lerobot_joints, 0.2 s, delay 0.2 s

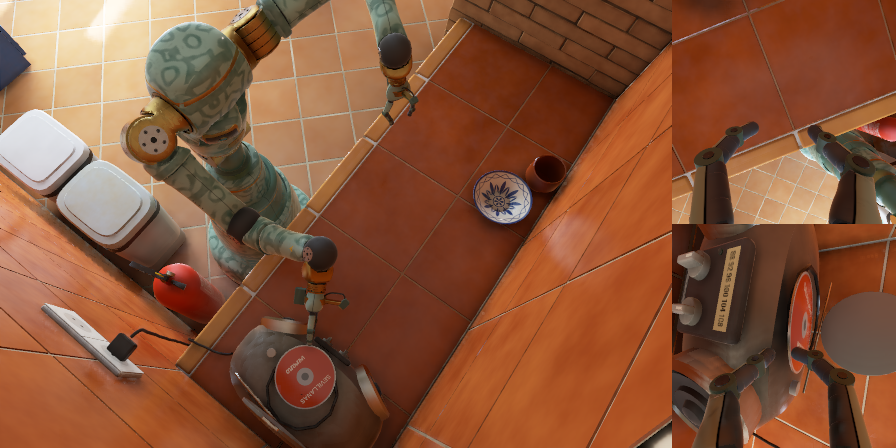R joints 51 0 -5 83 -50 -92 45, 539 -278 148, 43 -78 -45, 22 -39 89, 12, tips 0 -12 97, 0 10 96. L joints 132 69 -121 114 -82 71 -72, 401 240 158, 31 -15 -94, -42 -91 0, 37, tips 0 24 97, 0 -24 97. Torso joints 394. Camera 648 -319 1093, -21 26 -94, 80 60 -1
{"right_j1.pos": 50.8, "right_j2.pos": 0.4, "right_j3.pos": -5.4, "right_j4.pos": 83.3, "right_j5.pos": -50.3, "right_j6.pos": -91.9, "right_j7.pos": 45.3, "right_grip.pos": 14, "right_thumb_x.pos": 0.0, "right_thumb_y.pos": -12.0, "right_thumb_z.pos": 96.7, "right_index_x.pos": 0.0, "right_index_y.pos": 10.5, "right_index_z.pos": 96.4, "left_j1.pos": 132.4, "left_j2.pos": 68.6, "left_j3.pos": -120.8, "left_j4.pos": 114.3, "left_j5.pos": -81.8, "left_j6.pos": 70.5, "left_j7.pos": -71.7, "left_grip.pos": 45, "left_thumb_x.pos": 0.0, "left_thumb_y.pos": 23.7, "left_thumb_z.pos": 96.6, "left_index_x.pos": 0.0, "left_index_y.pos": -24.3, "left_index_z.pos": 96.8, "t1.pos": 394.3}

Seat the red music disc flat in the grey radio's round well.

{"right_j1.pos": 56.2, "right_j2.pos": 0.5, "right_j3.pos": 0.2, "right_j4.pos": 81.0, "right_j5.pos": -42.6, "right_j6.pos": -94.6, "right_j7.pos": 37.8, "right_grip.pos": 15, "right_thumb_x.pos": 0.0, "right_thumb_y.pos": -11.4, "right_thumb_z.pos": 96.8, "right_index_x.pos": 0.0, "right_index_y.pos": 10.3, "right_index_z.pos": 96.2, "left_j1.pos": 132.4, "left_j2.pos": 68.6, "left_j3.pos": -120.8, "left_j4.pos": 114.4, "left_j5.pos": -81.8, "left_j6.pos": 70.5, "left_j7.pos": -71.7, "left_grip.pos": 45, "left_thumb_x.pos": 0.0, "left_thumb_y.pos": 24.2, "left_thumb_z.pos": 96.6, "left_index_x.pos": 0.0, "left_index_y.pos": -24.9, "left_index_z.pos": 96.8, "t1.pos": 394.3}
